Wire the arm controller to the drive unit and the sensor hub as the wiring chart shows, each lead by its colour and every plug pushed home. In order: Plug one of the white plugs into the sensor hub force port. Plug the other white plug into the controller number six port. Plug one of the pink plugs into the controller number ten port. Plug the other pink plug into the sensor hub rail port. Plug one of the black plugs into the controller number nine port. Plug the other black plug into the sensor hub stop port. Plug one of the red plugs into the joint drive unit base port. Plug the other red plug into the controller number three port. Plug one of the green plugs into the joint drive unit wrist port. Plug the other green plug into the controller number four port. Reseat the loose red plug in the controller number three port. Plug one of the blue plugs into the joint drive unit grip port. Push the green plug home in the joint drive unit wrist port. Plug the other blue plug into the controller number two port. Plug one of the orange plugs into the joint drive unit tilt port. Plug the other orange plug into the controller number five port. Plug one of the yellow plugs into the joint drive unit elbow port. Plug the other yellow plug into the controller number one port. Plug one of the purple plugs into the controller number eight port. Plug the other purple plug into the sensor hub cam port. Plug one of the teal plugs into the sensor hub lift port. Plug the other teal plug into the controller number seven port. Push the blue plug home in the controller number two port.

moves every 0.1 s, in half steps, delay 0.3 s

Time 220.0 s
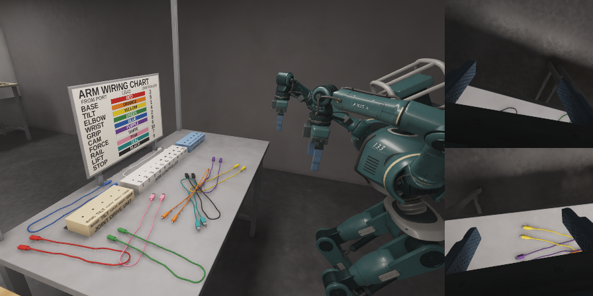C523 R570588522499600500478500403110e625566561 L577588427500600500478500402110e631542375

hold
R500496500 L500496500
R500486500e500486500 L500486500e500486500
R500472500e500472500 L500472500e500472500
R500460500e500460500 L500460500e500460500
R500452500e500454497 L500452500e502456501
R500448500e501452496 L500448500e502454501
R500452500e501456498 L500452500e500456500
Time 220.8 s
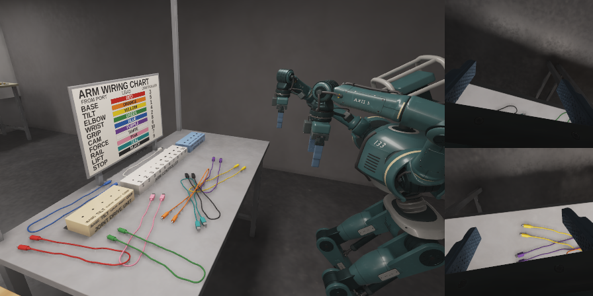C523 R570583522499600500478500403110e625563560 L577584427500600500478500402110e631539375

R500456500e500456500 L500454500e500456500
R500458500e500456500 L500456500e500456500
R500458500e500456500 L500458500e500456500
R500456500e500458500 L500458500e500456500
R500458500e500458500 L500460500e500458500
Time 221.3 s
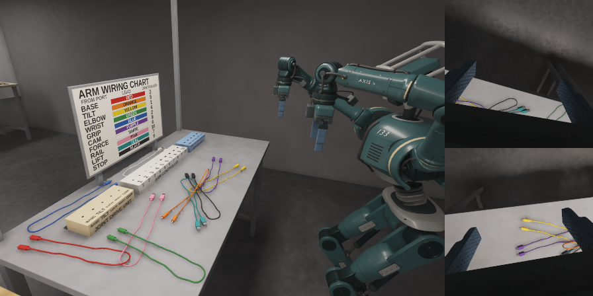C523 R570571522499600500478500403110e625551560 L577571427500600500478500402110e631528375

R500460500e500460500 L500460500e500460500
R500460500e500460500 L500460500e500460500
R500458500e500458500 L500458500e500458500
R500458500e500458500 L500458500e500458500
R500462500e499460502 L500462500e498460499
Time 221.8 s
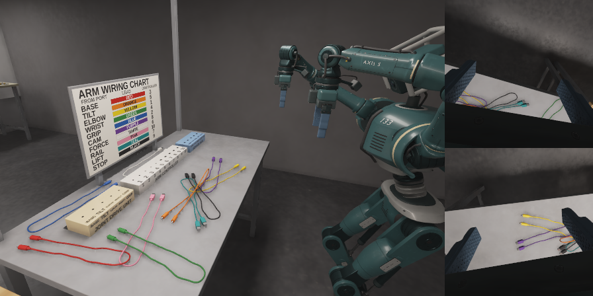C523 R570560522499600500478500403110e625540560 L577560427500600500478500402110e631517375

R500472500e500466507 L500472500e498462496
R500486500e500478507 L500486500e498476496
hold
hold
hold
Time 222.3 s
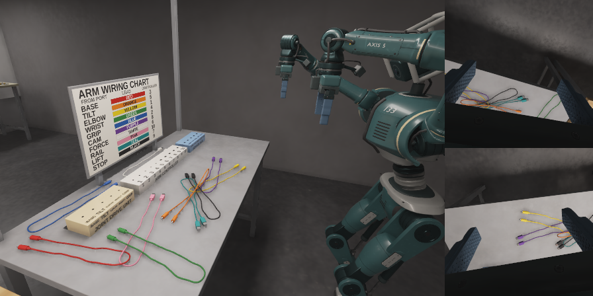C523 R570550522499600500478500403110e625529560 L577551427500600500478500402110e631506375

hold
R500498500
L500498497
L498502486499498502500
L495508466499494504500
L494516444498490506500
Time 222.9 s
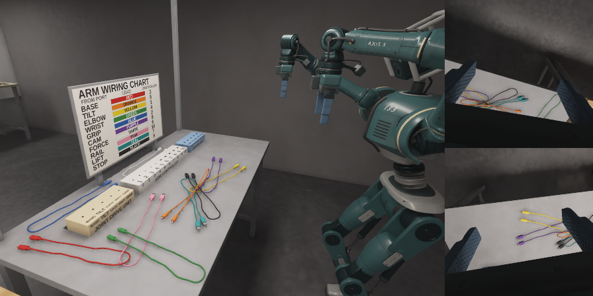C523 R570550522499600500478500403110e625529561 L577551427500600500478500402110e631505375

L493524422497486508500
L494534411496484509500
L497546403496482509500
L500560403497484508500
L502572410498486509500e532576437
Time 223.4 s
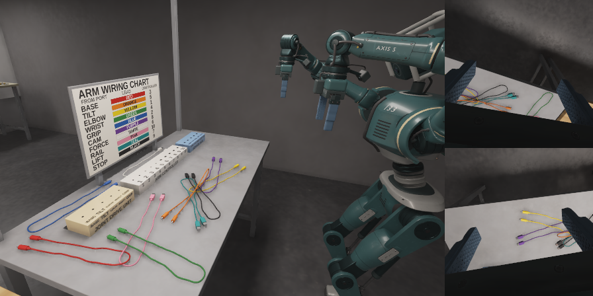C523 R570550522499600500478500403110e625529561 L576554416496600499484498401110e634509368

L504584424498490509500e528586441
L505592446498496509500
L503596470501500508500
L498594496503504510500
L494588518502510511500e490602480
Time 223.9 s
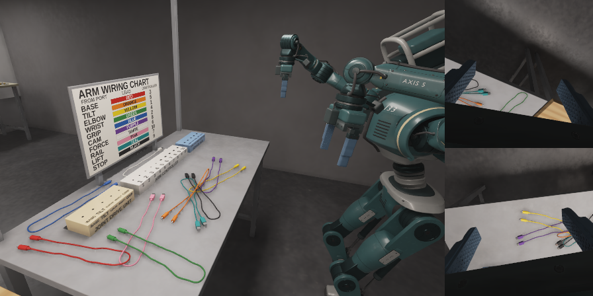C523 R570550522499600500478500403110e625529561 L576570392488599496498496400110e642528351

L493578540503514512500e480600490
L492564554505516514500e476592499
L490548560505516514500e471576506
L490536560505516514500e470566513
L491524556505514514500e475554514
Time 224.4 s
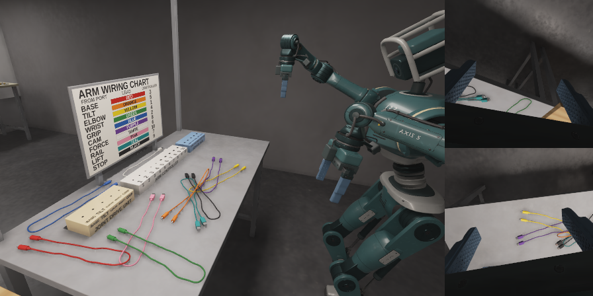C523 R570550522499600500478500403110e625529561 L575594392479598500492498400110e641555343

L495518546503510510500e480540510
L497508530502508507500e486522509
L498502516e491510506
Le501500498
hold
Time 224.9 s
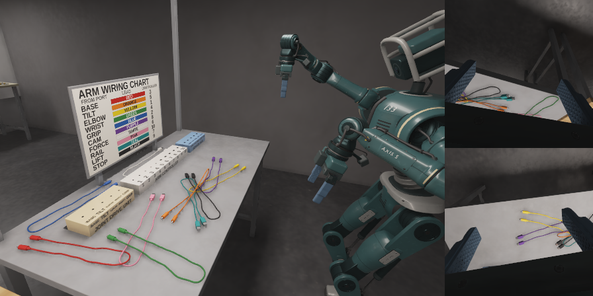C523 R570550522499600500478500403110e625528561 L573603407468595507480500402110e635572346

hold
hold
hold
R500502497497502500500
R498506489490504500500
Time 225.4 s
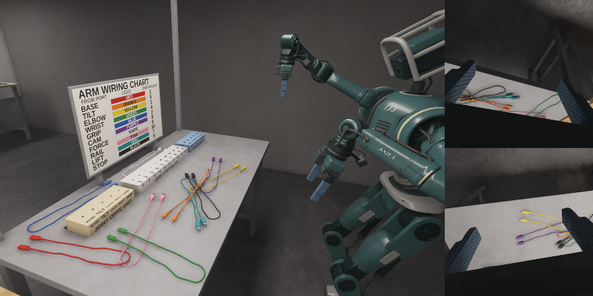C523 R570550522499600500478500403110e625528561 L573603409467594508478501403110e634573347

R496512482483506500500
R496516475477508501500
R497518468471512499500e503516520
R498516459464518495500
R500514453458522493500
R501508448450526490500e507536535
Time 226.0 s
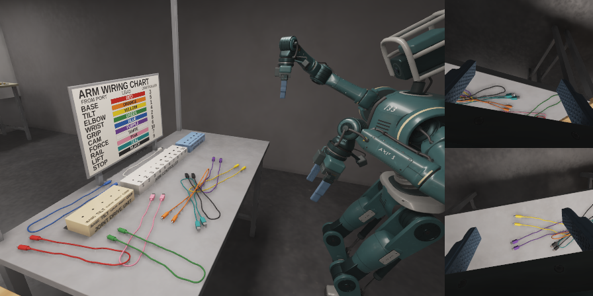C523 R569552519498600492474492404110e625531563 L573603409467594508478500402110e634573347

R503500445444530486500e510534537
R506488445438534479500e512542541
R508474449433538470500e513548542
R505460456429542462500e518550543
R501448468426544452500e522554544
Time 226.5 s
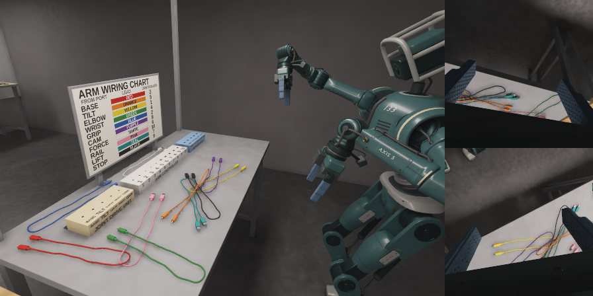C523 R569555506498587451453456423110e627539571 L573603409467594508478501402110e634573347

R499436482423544443500e527554545
R493428502420544433500e534556545
R485424524416542425500e538558546
R475426547415540417500 Le500500500
R467432568414538411500
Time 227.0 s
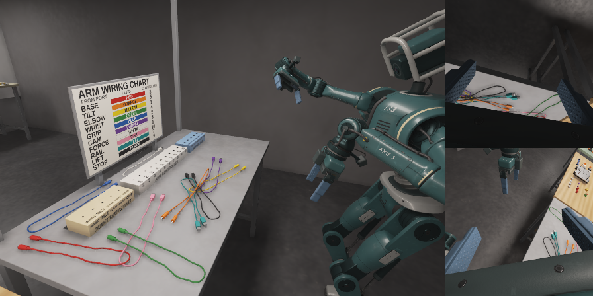C523 R570545496495541409415451483110e632552582 L573603409467594508478501402110e634573347

R460452587413534406500
R454468603410530403500
R453496614408526402500
R454522623408524402500
R458550623408522402500
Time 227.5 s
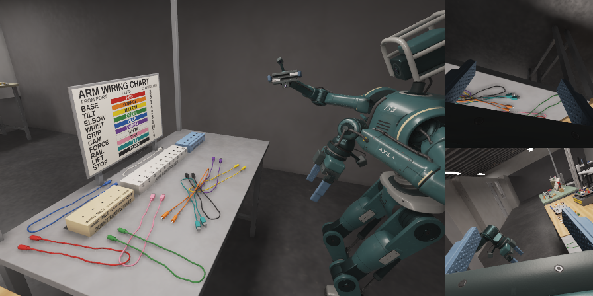C523 R564527509466480408409531527110e644566593 L573603409467594508478501402110e634573347

R469574619409524405500
R482598611410524406500
R496614599415526410500
R512624588420530413500
R527628577428532419500
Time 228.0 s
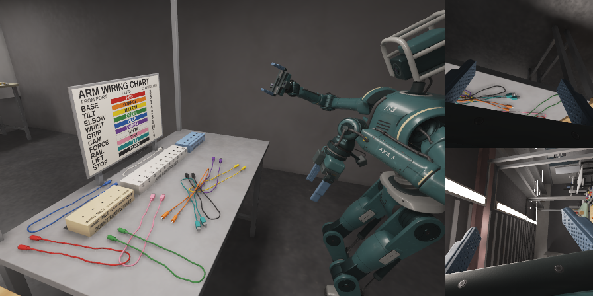C523 R554535540421468447474595481110e661574601 L573603409467594508478501402110e634573347

R542626568435536427500
R554618562443538433500
R563606556449540437500
R568594553456542445500
R571582545464542451500
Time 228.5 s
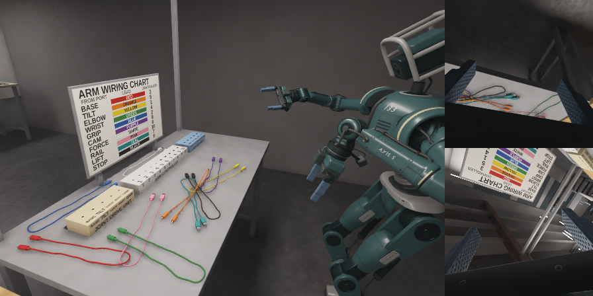C523 R558566563402512482522557421110e677576605 L573603409467594508478501402110e634573347

R571572538471540456500
R571562532476536462500
R564552528479534467500
R558540523484530471500
R550532517488524476500
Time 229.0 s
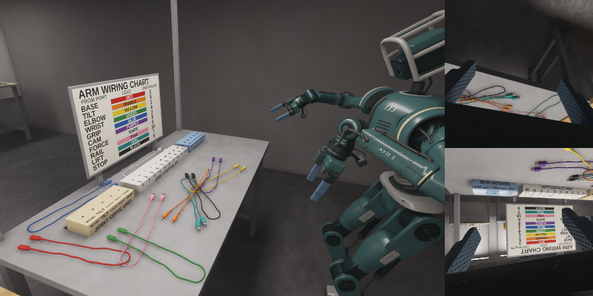C523 R574588575414551501508516402110e689571606 L573603409467594508478501402110e634573347

R540524513493520482500
R530518510494514488500
R518510506496508492500
hold
hold
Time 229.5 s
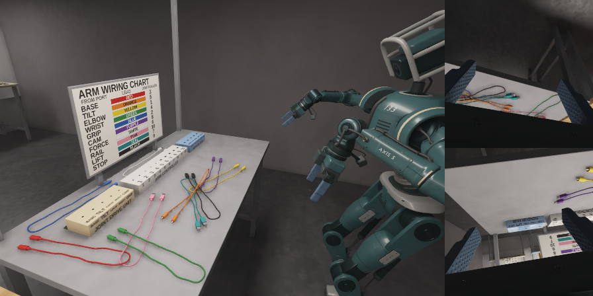C523 R590600581432572513483501402110e694567607 L573603409467594508478501402110e634573347

hold
B501500500
R500500500 B507498499
B515495498
B524493498
B532491497
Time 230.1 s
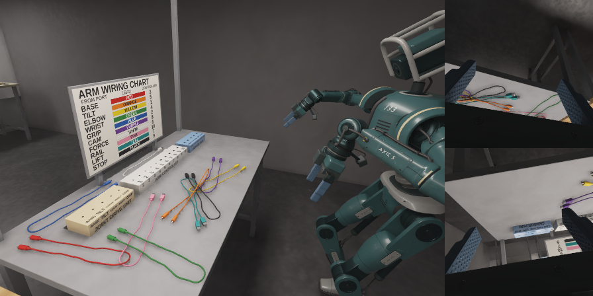C523 R593601582436576515477500403110e695566607 L573603409467594508478501402110e633573347

B539488496
B546486495
B553484495
B558483494
B562481494
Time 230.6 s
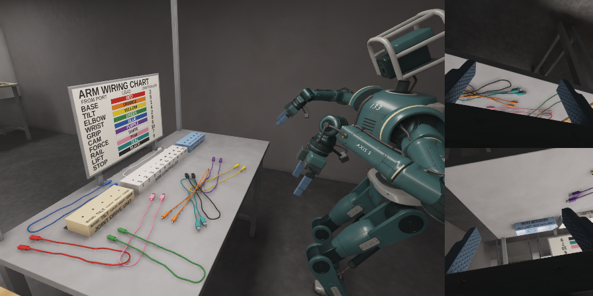C523 R584601588436576515477500403110e684566613 L562603415467594508477501403110e620573354

B565480494
B568479493
B569479493
B569479493
B568480493
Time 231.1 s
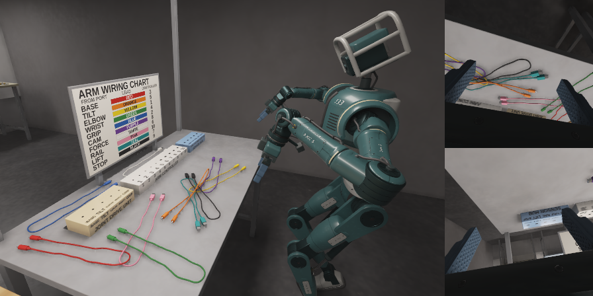C523 R557601608437576517475500403110e659566630 L531603436468594509475501403110e590573372

B567480493
B564481494
B561481494
B556483494
B550485495
